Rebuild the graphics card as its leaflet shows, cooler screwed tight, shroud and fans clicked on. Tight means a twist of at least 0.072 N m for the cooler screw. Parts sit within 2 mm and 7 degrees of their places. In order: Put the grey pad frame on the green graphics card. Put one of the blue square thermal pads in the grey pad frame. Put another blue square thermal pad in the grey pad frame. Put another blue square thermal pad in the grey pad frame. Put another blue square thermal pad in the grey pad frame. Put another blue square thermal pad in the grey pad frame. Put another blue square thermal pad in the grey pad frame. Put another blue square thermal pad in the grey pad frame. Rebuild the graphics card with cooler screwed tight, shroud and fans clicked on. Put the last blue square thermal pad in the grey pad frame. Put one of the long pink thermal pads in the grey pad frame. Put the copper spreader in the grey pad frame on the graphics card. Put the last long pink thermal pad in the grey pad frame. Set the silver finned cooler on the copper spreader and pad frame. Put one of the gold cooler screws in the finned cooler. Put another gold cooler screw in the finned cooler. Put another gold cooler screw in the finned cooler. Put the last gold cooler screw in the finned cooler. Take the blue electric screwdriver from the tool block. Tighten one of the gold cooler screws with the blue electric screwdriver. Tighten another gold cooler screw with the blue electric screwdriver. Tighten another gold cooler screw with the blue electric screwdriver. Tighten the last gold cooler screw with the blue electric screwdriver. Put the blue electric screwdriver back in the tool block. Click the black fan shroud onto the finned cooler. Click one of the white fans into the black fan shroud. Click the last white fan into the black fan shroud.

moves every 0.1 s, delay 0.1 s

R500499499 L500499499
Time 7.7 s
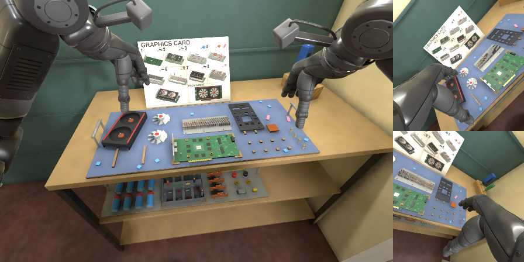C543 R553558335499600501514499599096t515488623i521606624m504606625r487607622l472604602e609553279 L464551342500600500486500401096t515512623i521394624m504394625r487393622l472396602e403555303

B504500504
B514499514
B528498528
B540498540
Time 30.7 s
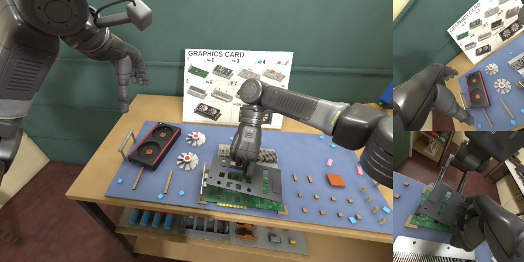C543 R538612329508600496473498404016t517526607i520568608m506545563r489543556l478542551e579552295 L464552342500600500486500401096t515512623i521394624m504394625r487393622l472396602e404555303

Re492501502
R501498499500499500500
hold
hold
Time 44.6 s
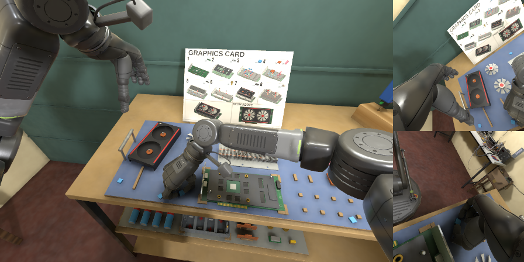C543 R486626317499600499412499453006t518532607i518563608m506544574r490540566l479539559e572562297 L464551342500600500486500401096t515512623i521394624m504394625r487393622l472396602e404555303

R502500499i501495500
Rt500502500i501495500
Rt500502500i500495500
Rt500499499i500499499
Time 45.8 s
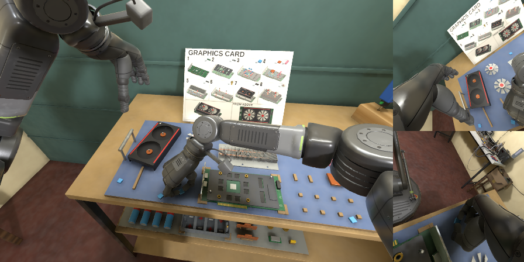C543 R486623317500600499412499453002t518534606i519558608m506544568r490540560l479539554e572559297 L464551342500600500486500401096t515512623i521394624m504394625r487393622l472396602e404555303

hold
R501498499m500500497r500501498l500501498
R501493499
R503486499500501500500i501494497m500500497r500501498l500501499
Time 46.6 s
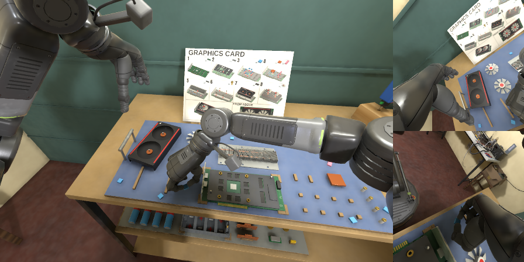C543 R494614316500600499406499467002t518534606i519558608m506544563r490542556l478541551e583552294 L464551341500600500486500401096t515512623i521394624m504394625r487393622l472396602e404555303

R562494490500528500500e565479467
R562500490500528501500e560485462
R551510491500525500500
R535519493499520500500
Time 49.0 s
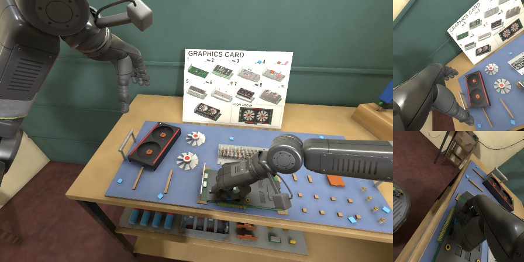C543 R520623313499600500401499514003t518534606i518558608m506545562r490543556l478542551e610549278 L464552342500600500486500401096t515512623i521394624m504394625r487393622l472396602e404555303

hold
Rt500503499i500497498
Rt500499500i500499500
R500499499i500501500
R499499499t500499500i500502500
Rt500499500
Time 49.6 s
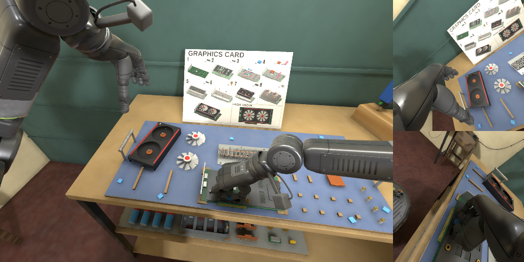C543 R520623313499600499401499514004t518533606i518559608m506545562r490543556l478542551e610549278 L464552342500600500486500401096t515512623i521394624m504394625r487393622l472396602e404555303

R502499499
hold
R501498499t500501500
R499496499t500497500i499504500
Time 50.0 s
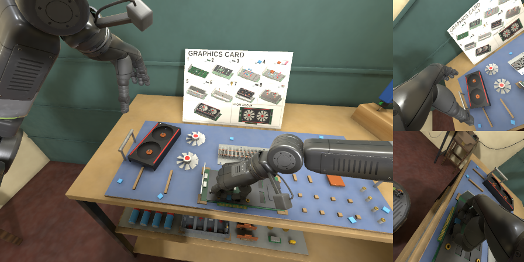C543 R521623313499600500401499514006t518532606i518560608m506545562r490543556l478542551e610549278 L464552342500600500486500401096t515512623i521394624m504394625r487393622l472396602e404555303

R499493499i499505500m500500502r500499501l500499501
R500489499m500499506r500499502e501493499
R500485499m500499508r500498506l500499504e501491499
R500486499m500499507r500499504l501499503e502492498
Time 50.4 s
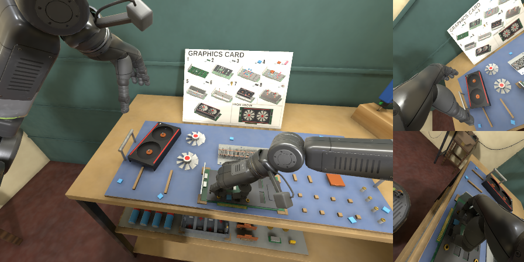C543 R521620313499600500401499514010t518529606i517565608m506544566r490542557l478541552e610546278 L464552342500600500486500401096t515512623i521394624m504394625r487393622l472396602e404555303

R500491499m500500506r500497505l501499506e501496499
Rr500498503e501499499
Rr500499503l500499504
Rl500500502
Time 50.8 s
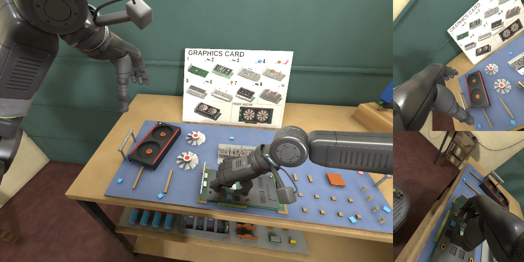C543 R521617313499600500401499514010t518529606i517565608m507544573r490539563l478539558e610545277 L464551342500600500486500401096t515512623i521394624m504394625r487393622l472396602e404555303

Rm500500501r500501502
hold
R499495499500501500500t500499500
R496488500500503500500r500500501
R486484500500506500500
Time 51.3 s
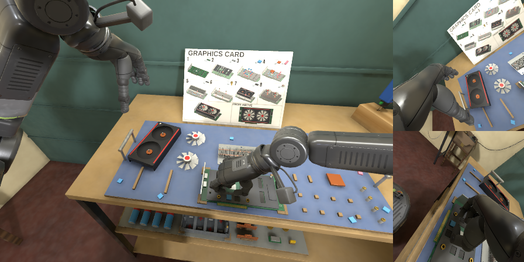C543 R520617313499600499401499515011t518529606i517565608m507543574r490540565l478539559e610544277 L464552342500600500486500401096t515512623i521394624m504394625r487393622l472396602e404555303

R472487501500509500500e479479514
R459493501500512500500
R449496501500515500500
R443498500500517500500
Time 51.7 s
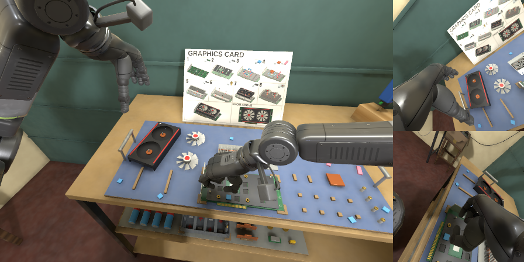C543 R506613314499600499405500531011t518528606i517565608m507544574r490540566l478539559e598536285 L464552342500600500486500401096t515512623i521394624m504394625r487393622l472396602e404555303

R441499501501517501500
R442499502501517501500
R443500502501518501500e445504519
R449506501500517500500
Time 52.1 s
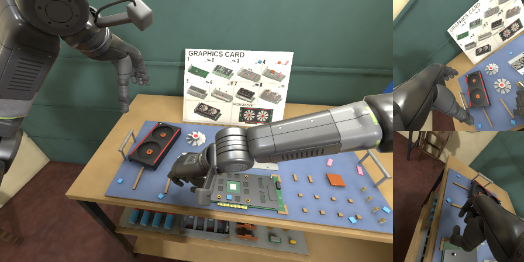C543 R485613315499600499413499549011t518528606i517565608m507544574r490540566l478539559e576533294 L464552342500600500486500401096t515512623i521394624m504394625r487393622l472396602e404555303

R460514501501515500500
R475520501501511500500
R488520500
R497514499
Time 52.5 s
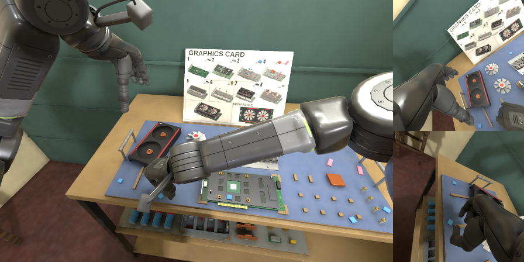C543 R471619316499600500423500564011t518528606i517565608m507544574r490540566l478539559e564540297 L465552342500600500486500401096t515512623i521394624m504394625r487393622l472396602e404555303

hold
R501501499
hold
hold
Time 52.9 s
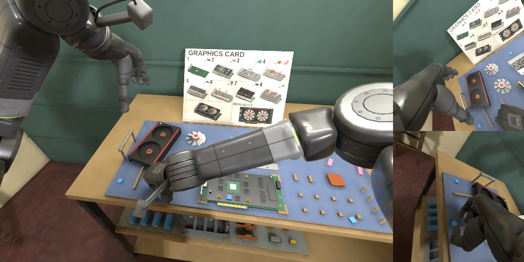C543 R470622315499600500423499564011t518528606i517565608m507544574r490540566l478539559e563542298 L464552342500600500486500401096t515512623i521394624m504394625r487393622l472396602e404555303

R501504499500504500500
R502509499500506501500
R502509499500505501500
R502506499
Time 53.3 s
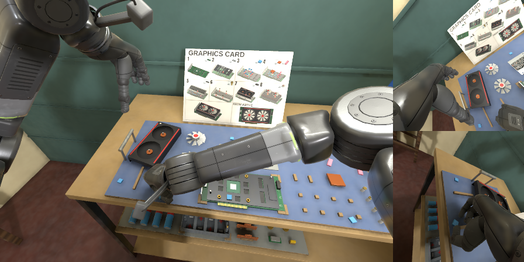C543 R470624315499600500427499568011t518528606i517565608m507544574r490540566l478539559e563545298 L464552342500600500486500401096t515512623i521394624m504394625r487393622l472396602e404555303

R501504499500501500500
hold
hold
R501500499
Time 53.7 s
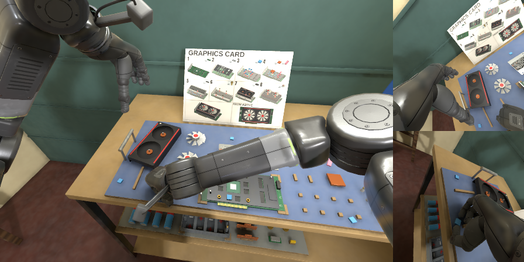C543 R471626316499600500428499569011t518528606i517565608m507544574r490540566l478539559e563546298 L464552342500600500486500401096t515512623i521394624m504394625r487393622l472396602e404555303

Rt500505500i501495500
hold
hold
Rt500502500i500495500
Ri500495500
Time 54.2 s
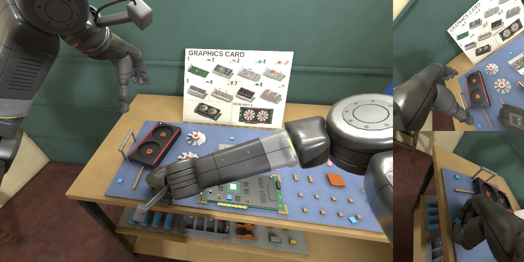C543 R471626316498600500428499569004t518533607i518560608m507544574r490540566l478539559e563546298 L464552342500600500486500401096t515512623i521394624m504394625r487393622l472396602e404555303

Rt500502500
Rt500499499i500499499
R501500499t500502498i500498498m500500498r500501498l501500499
Rt501504497i501496497m500500497r500500497l501500497
Ri501496498m500500497
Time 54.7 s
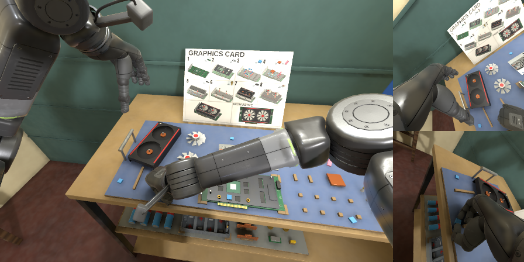C543 R471626316499600500428499569003t518533606i518559607m507544572r490540564l479540557e563546298 L464552342500600500486500401096t515512623i521394624m504394625r487393622l472396602e404555303

Rt500504498i501495498m500500497r500500497
R500498499m500500497r500500497l501500498
Rm500500497l501500498
R500496499m500500497r500500497l500500498
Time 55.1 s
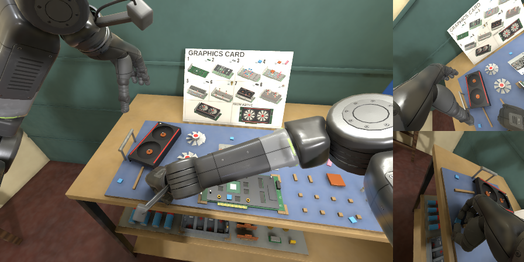C543 R471626316499600500428499569002t518534606i519559607m507544569r490540561l479540555e563546298 L464552342500600500486500401096t515512623i521394624m504394625r487393622l472396602e404555303

R501494499
R501491499i501494498m500500497r500501497l500500498e499490499
R501491499e499490499
Rm500500497l500501498e499495500
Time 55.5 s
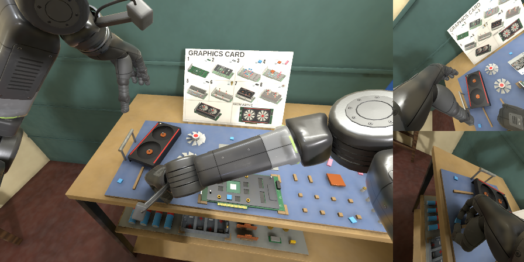C543 R471623316498600500428499569002t518534606i519558608m507544565r490540558l479540553e563543298 L464552342500600500486500401096t515512623i521394624m504394625r487393622l472396602e404555303

hold
Rt500504498m500501498r500501499
hold
R501498499i501494497l500501499
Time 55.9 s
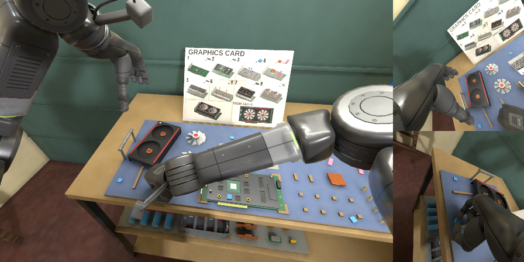C543 R471623315499600500428499569003t518534606i519558608m507545563r490541557l478541552e563543298 L464551341500600500486500401096t515512623i521394624m504394625r487393622l472396602e404555303

R501493499r499501499
R502486499500501500500
R508477501500506500500
R517473504500513500500
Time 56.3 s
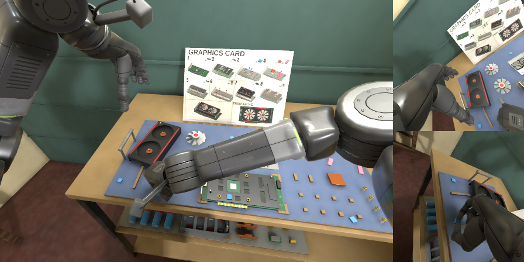C543 R472618315499600500430499571003t518534606i519558608m507545563r490542556l478542551e564540297 L464551341500600500486500401096t515512623i521394624m504394625r487393622l472396602e404555303

R534476509500520500500e522484494
R547483513500524500500e530487492
R556492515500526500500e533493491
R559497516500527500500e533496490
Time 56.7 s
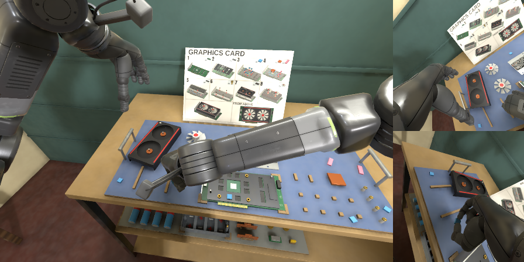C543 R488611321498600501454499589003t518534606i519558608m507545563r490542556l478542551e575535294 L464551342500600500486500401096t515512623i521394624m504394625r487393622l472396602e404555303

R559500515500527499500e532499490
R558499516500527499500e530498489
R558501516500526499500e530500488
R557504516500526500500e527501488
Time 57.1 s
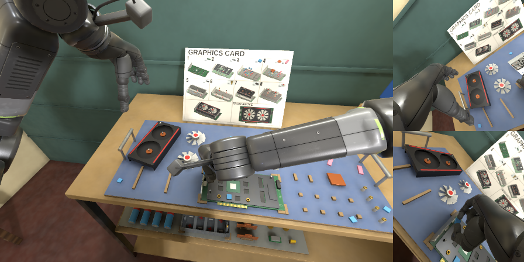C543 R513612329499600501494499600003t518534606i519558608m507545563r490542556l478542551e588534290 L464551342500600500486500401096t515512623i521394624m504394625r487393622l472396602e404555303

R545513512500522500500
R530522508500518499500
R514522504500510499500
R505516501
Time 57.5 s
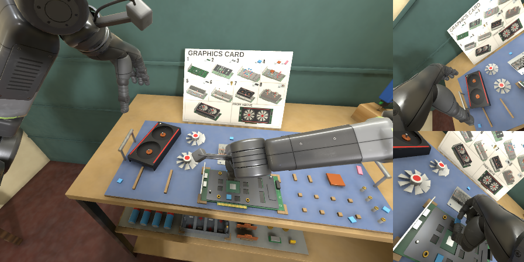C543 R524619333499600501514499599003t518534606i519558608m507545563r490542556l478542551e592539289 L464552342500600500486500401096t515512623i521394624m504394625r487393622l472396602e404555303

R501508499
R500502499500500500500
hold
hold
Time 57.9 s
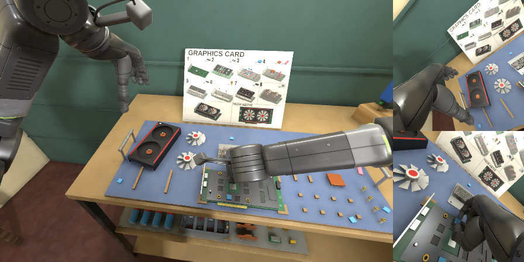C543 R524621333500600501515499599003t518534606i519558608m507545563r490542556l478542551e592541289 L464551342500600500486500401096t515512623i521394624m504394625r487393622l472396602e404555303

hold
R500501498
R499503498500499500500
R499504498
R500503499
R500502499
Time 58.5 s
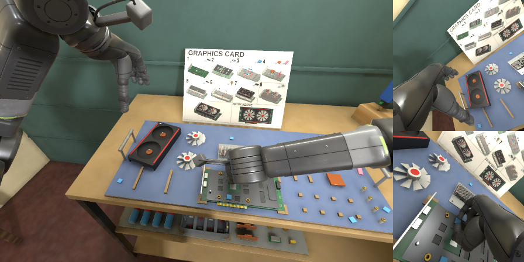C543 R524623332500600501514499599003t518534606i519558608m507545563r490542556l478542551e592542289 L464552342500600500486500401096t515512623i521394624m504394625r487393622l472396602e404555303

R501501499t501503499i501494496r500501500
hold
R501500499
hold
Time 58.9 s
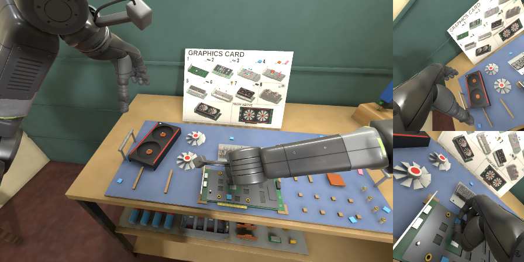C543 R524623332500600501514499599003t519533607i519558607m507545563r490543556l478542551e592542289 L464552342500600500486500401096t515512623i521394624m504394625r487393622l472396602e404555303

hold
hold
hold
Ri501496498
Rt500501499i500499499
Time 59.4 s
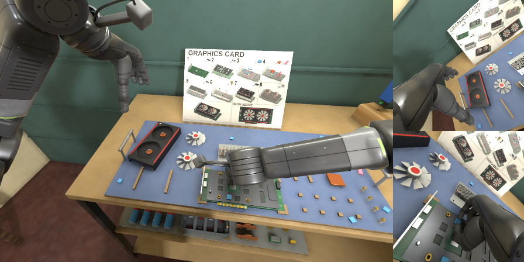C543 R524623332500600501514499599003t519533607i519558607m507545563r490543556l478542551e592542289 L464552342500600500486500401096t515512623i521394624m504394625r487393622l472396602e404555303

Rt500499500i500501500
R500499500t500498500
R500499501i500501500
R500499499
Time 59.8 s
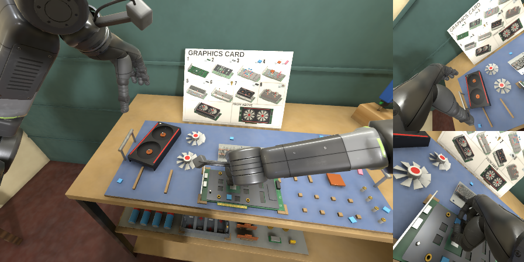C543 R524623333500600501514499599005t519532606i519559607m507545563r490543556l478542551e592542289 L464552342500600500486500401096t515512623i521394624m504394625r487393622l472396602e404555303

R500499496t500501500i500501500m500499502r500499502l500499501
R501498497m500499505r500499504l501498502
R501497499t499498500i499504500m500499506r500499504l501498503
R501495500i499505500r500499504l500499504
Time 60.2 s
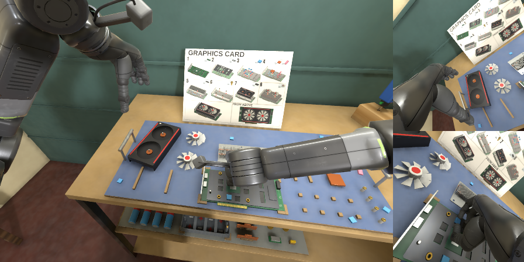C543 R524623332500600501514499599007t518531606i518562608m507543568r490542560l479539553e592542289 L464551342500600500486500401096t515512623i521394624m504394625r487393622l472396602e404555303

R500492500i499504500m500500503r500500502l500500503
R500487500m500500504r500500502l500500503e501489498
R500484500r500500502l501500503
R501487499m500500503r500500502l501499502
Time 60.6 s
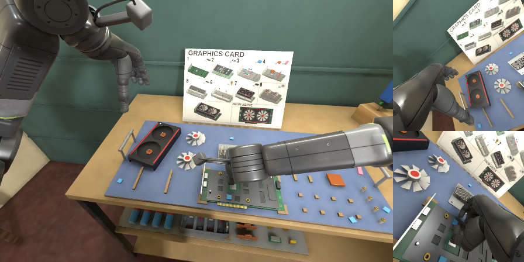C543 R524619333500600501514499599009t518529606i518565608m507543572r490541563l479539557e592539289 L464552342500600500486500401096t515512623i521394624m504394625r487393622l472396602e404555303

R501494499r500500502l500500502
Rm500500502r500500502l500500502
hold
Rr500499501
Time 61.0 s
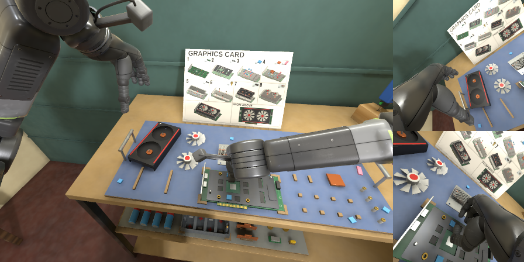C543 R524618333500600501514499599010t518529606i518565608m507543574r490541565l479539560e592538289 L464552342500600500486500401096t515512623i521394624m504394625r487393622l472396602e404555303

R501497502t500499500i500501500r500499501
R502494508
R505492520500499500500
R507495531
R509498542500498500500e495502503
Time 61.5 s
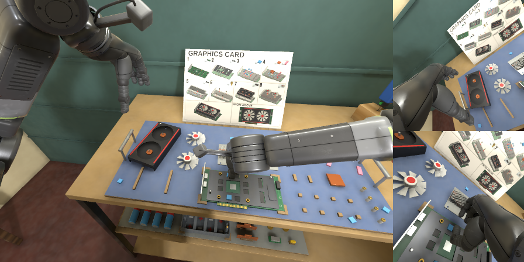C543 R525616338500600501513499599011t518529606i518566608m507543574r490540566l479539560e593538289 L464552342500600500486500401096t515512623i521394624m504394625r487393622l472396602e404555303

R510499550501497500500e492504505
R512498556e488506507
R512499557501498501500e485511509
R511501553501498501500
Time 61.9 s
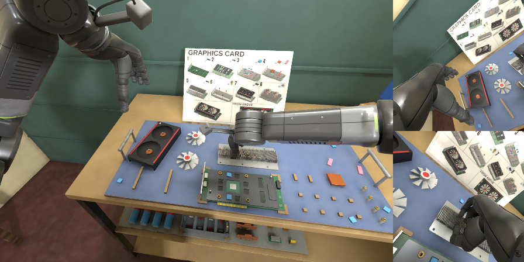C543 R529616361500600501510500599011t518528606i518566608m507543575r490540566l479539560e588540291 L464551342500600500486500401096t515512623i521394624m504394625r487393622l472396602e404555303

R510505545501498500500
R507509532501498500500
R504513516
R502513504
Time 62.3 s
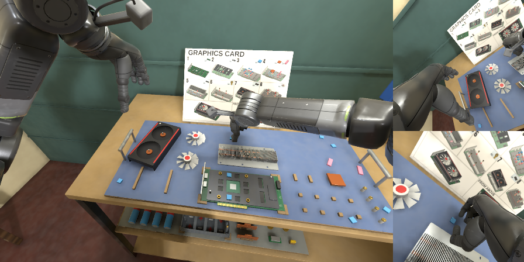C543 R532619375499600500507500600011t518528606i518566608m507543575r490540566l479539560e583547293 L464551341500600500486500401096t515512623i521394624m504394625r487393622l472396602e404555303

hold
hold
hold
hold
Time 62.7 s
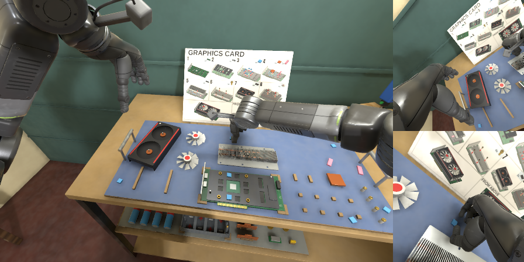C543 R532621375499600501507499600011t518528606i518566608m507543575r490540566l479539560e583548294 L464551341500600500486500401096t515512623i521394624m504394625r487393622l472396602e404555303

R501504500500506500500
R501509500500511500500
R500510499500510500500e488504504
R500507499
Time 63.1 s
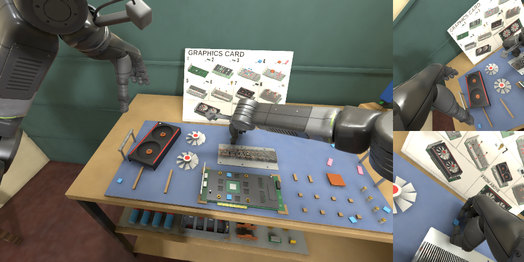C543 R532625375499600501518499598011t518528606i518566608m507543575r490540566l479539560e580549295 L464552342500600500486499401096t515512623i521394624m504394625r487393622l472396602e404555303

R500504499
R501503499
hold
hold
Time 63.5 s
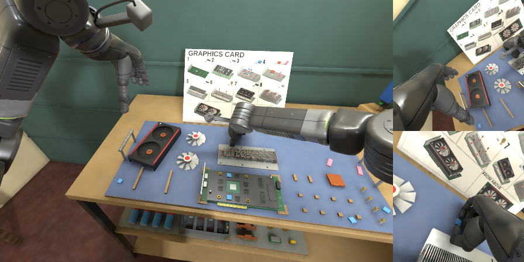C543 R532626376499600501518499598011t518528606i518565607m507543575r490540566l479539560e579550295 L464552342500600500486500401096t515512623i521394624m504394625r487393622l472396602e404555303

Rt500503500i500498501
Rt500505500i500496501
Ri500496500
Rt500503500i501495500
R501500498i501495500
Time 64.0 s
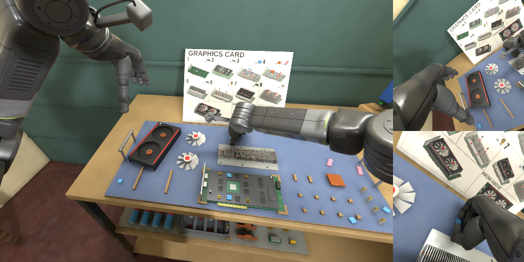C543 R532626376499600501519499598004t518533606i518562608m507543574r490540566l479539560e579550295 L464552342500600500486500401096t515512623i521394624m504394625r487393622l472396602e404555303

Rt500501500i501495500
Rt500499500i499500500
Rt500500499i500499499m500500499r500500499l500500499
Rt500503498i500497498m500500497r500500497l501500497
R501498499i501496498
